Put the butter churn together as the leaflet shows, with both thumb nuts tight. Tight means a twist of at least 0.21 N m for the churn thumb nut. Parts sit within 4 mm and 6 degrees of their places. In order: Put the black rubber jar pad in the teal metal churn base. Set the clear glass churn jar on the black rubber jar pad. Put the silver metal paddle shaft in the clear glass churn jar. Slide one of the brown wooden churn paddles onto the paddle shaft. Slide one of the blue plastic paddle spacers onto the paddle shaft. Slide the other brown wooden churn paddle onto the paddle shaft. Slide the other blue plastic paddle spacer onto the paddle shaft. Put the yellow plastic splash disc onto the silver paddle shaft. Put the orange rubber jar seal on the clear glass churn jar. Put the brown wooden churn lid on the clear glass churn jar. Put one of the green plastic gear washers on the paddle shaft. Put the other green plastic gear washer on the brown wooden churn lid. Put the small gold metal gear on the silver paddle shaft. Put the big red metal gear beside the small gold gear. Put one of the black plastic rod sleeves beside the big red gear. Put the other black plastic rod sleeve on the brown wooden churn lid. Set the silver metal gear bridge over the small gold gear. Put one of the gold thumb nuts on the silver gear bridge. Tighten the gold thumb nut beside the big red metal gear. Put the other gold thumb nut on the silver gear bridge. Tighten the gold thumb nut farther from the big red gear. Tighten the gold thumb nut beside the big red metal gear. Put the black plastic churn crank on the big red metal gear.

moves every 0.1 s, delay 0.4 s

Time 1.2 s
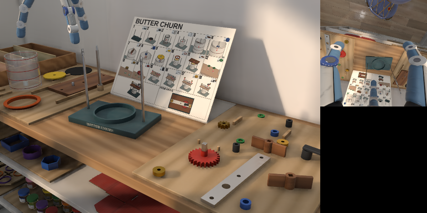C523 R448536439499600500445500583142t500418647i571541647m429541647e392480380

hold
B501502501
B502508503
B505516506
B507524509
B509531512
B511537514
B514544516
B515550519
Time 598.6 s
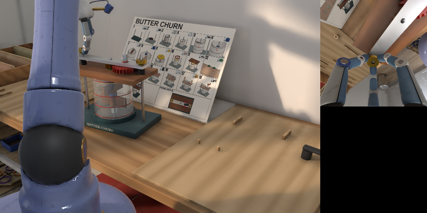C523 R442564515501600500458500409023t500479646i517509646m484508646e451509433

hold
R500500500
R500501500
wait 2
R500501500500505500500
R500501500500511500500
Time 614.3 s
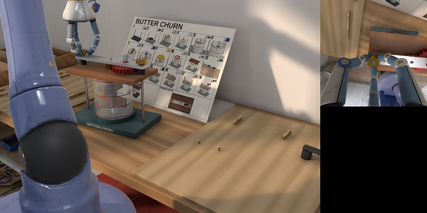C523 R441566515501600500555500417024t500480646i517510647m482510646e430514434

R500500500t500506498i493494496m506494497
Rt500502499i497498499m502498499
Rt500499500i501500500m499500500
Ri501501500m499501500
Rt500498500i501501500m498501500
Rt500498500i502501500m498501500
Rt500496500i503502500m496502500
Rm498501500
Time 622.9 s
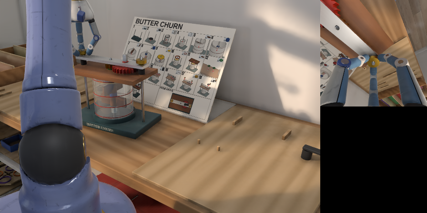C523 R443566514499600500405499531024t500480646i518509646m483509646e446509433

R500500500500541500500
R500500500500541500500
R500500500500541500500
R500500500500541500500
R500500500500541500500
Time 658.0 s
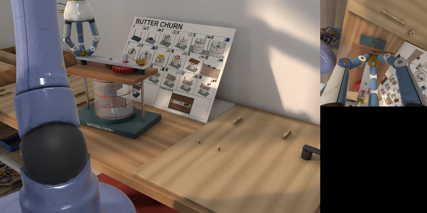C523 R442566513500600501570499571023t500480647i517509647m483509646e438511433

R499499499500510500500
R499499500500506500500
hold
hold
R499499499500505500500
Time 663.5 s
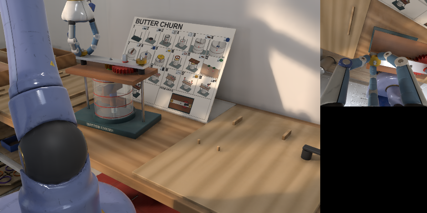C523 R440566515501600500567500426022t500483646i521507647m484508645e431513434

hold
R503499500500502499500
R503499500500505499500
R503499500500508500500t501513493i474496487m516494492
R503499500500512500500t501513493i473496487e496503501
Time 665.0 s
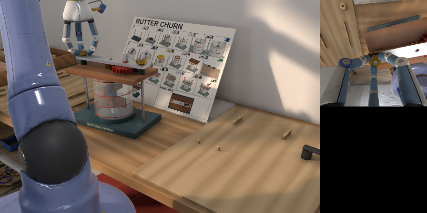C523 R441566516501600500527500404022t500483646i520508647m484510645e429515435

Rt500503499i493500498m505497498
R501498498500501500500t500499500i501500500m500501500
Rt500499500i501502500m500501500
Rt500499499i501502500m499501500
Rt500499499i502502500m498501500
Rt500495499i504504500m495503500
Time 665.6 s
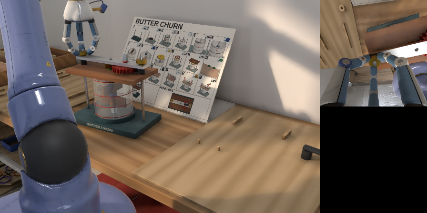C523 R441566516501600500526500403023t500482646i519507647m483510646e429515435

Rt500493500i503504500
Rm497502500
R500500500500497500500t500497501i500502500
R500500500500491500500
R501500500500483500500
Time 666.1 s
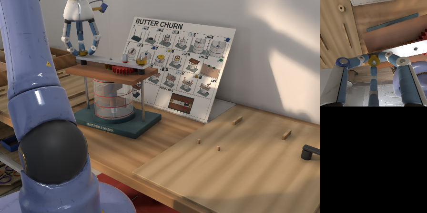C523 R441565515501600500525500403030t500478646i523509647m480512646e429515435

R500500500500476500500
R500500500500468500500
R500500500500460500500
R500499500500455500500
R499499500500452500500
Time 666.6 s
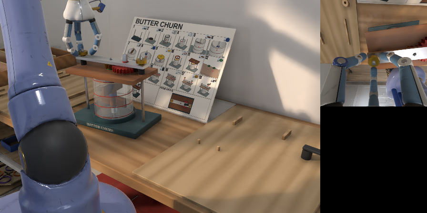C523 R441565515501600500538500408038t500473647i524513647m477514646e430515435

R500500499500451500500
R500500499500450500500e505498499
R500499500500450500500e504499499
R500499500500450500500
R501500500500450500500
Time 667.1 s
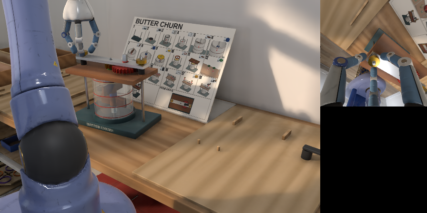C523 R441565515501600500595499468038t500473647i524513647m477514646e433513434

R501500500500451500500
R500500500500451500500
R500499500500450500500
R500499500500450500500
R500500500499450500500
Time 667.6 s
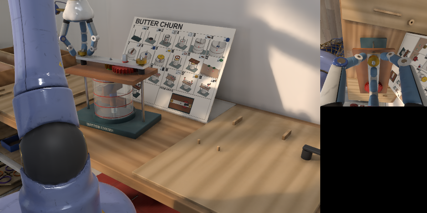C523 R441565513500600501581499558038t500473647i524513647m477514646e437511434

R500500500499450500500
R501500500500451500500
R500500500500452500500e503499499
R500499500500453500500e503500500
R499500500500457500500e504500500
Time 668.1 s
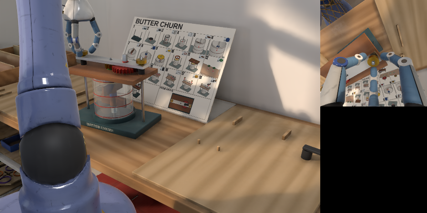C523 R442565513500600500510500600038t500473647i524513647m477514646e441510433

R501500499500464500500e504499500
R500500499500472500500
R500500500500480500500
R501499500500488500500
R500499500500495500500
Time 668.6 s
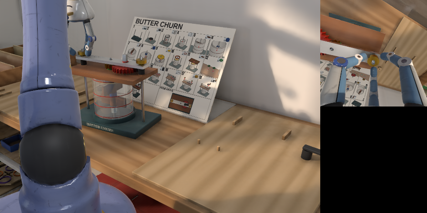C523 R443565514500600500424500565038t500473647i524513647m477514646e444510433

hold
hold
R500501500t500503500i497499500m501499501
R500502500t500506500i495498500m503498501
Ri495498500
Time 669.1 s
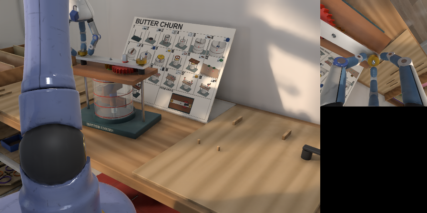C523 R443565514500600500410500543038t500473647i524513647m477514646e445510433

Rt500506500i495497500m505497500
Rt500501500i495497500m505497500
Ri495497499m505497499
Ri499500499m505497499
Rt500507498i493496497m506496497
Rt500517493i482490490m517490491
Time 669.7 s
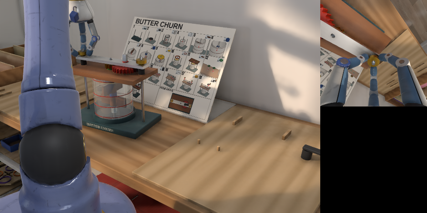C523 R443566514500600500410500543029t500478647i519511647m480512647e445510433

Rt500520491i477487487m521488487
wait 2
R500499500500505500500
R500499500500511500500
R500499500500516500500
R500499500500519500500
R500499500500517500500t500517492i476491487m519486488
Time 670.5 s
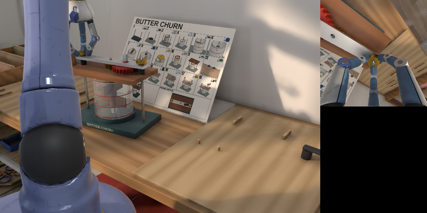C523 R443566514500600500410500543023t500480647i517509647m484509647e445510433

R500499500500513500500t500519490i473491484m520483485
R500499500500508500500t500521489i469491482m522480483
Rt500523487i467491479m524478480
Ri466492480m523477481
hold
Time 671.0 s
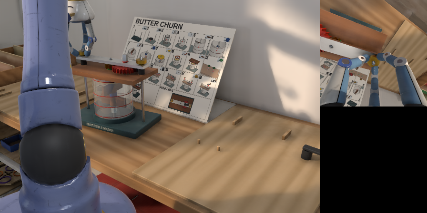C523 R443566514500600500424500565022t500481646i519506647m486512646e444510433

R500498500500501500500i466493480m523476481
R500498500500506500500
R500499500500511500500i465494480m522475480
R500499500500516500500
R500498500500519500500i465495480m522474480
R500498501501518500500
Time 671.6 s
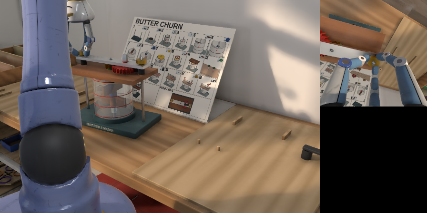C523 R443566514500600499431500572021t500481646i519505646m487513646e444510433

R500499501501515500500t501522488i464497480m522473480
R500499500500509500500
hold
hold
R500498500500505500500t501522488i465496480m521472480
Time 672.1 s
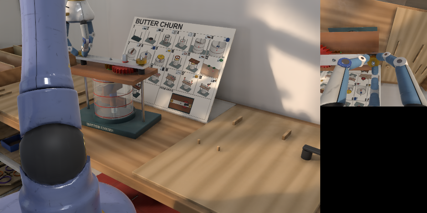C523 R443566513500600500454500589021t500481646i518505646m486512646e443510433

R500498500500509500500t501523487i472489481m521473479
R500498499500513500500t501524487i477484483
R501498499500515501500t501524487i479483484
R501498499500514500500
R501498499500511500500i478483484m521474480
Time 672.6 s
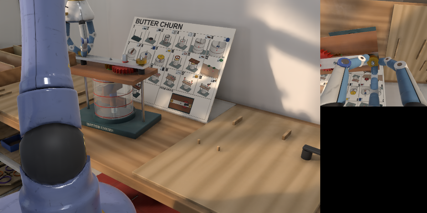C523 R442566514500600500462500592021t500480646i509516645m486511646e443510433

hold
R500498498501503500500i479482484
hold
R500498498500501500500
hold
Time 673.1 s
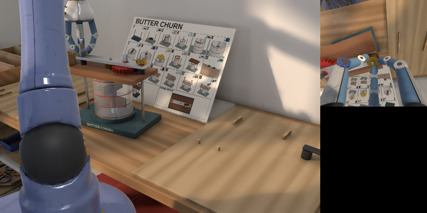C523 R442566514499600500481500598021t500479646i510514645m486510646e442511434

Ri480481485
R500498498500502500500
R500498498500505500500
R500498498500509500500
R500498498500513500500i480481484m519475481
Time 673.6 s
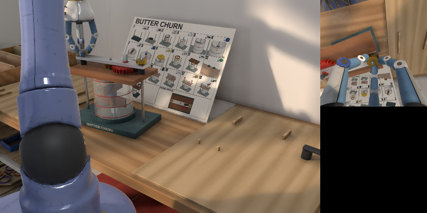C523 R442566514499600500483500599021t500479647i511513646m486510646e442510434

R500499498500515500500
R499499497500513500500
R499498497500511500500t500526486i479481484m517475482
R499498498500507500500
hold
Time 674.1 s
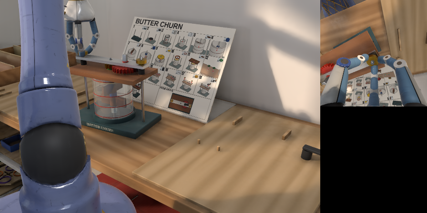C523 R443566514499600500497500600021t500478647i513511646m487510646e442511434

hold
Rt500514494i489490493m510487492
Rt500501500i499500500m500500501
Rt500499500i501500500m499500500
Rt500498500i501500500m498500500
Rt500498500i502500500m498499499
Rt500497500m498499499
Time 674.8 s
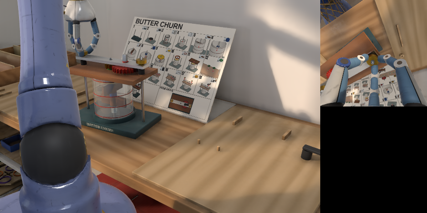C523 R443566514499600501509499600021t500478647i514511646m488510645e441511434

Rt500495499i507503499m493500499
Rt500498500i506502500m491500500
Rm490500500
Rt500501500i503500500m496500501
hold
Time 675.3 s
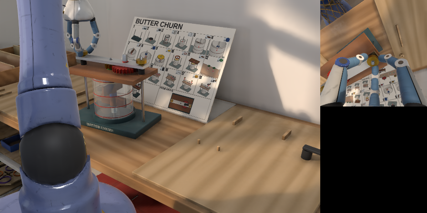C523 R442565514499600501510499600028t500475647i517512647m485514646e441510433

hold
Rm501500500
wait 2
Rt500505500i496498500m504498500
R500500499
Rt500505500i496498500m504498500
Rt500505500i496497500m504498500
Rt500505500i496497500m504498500
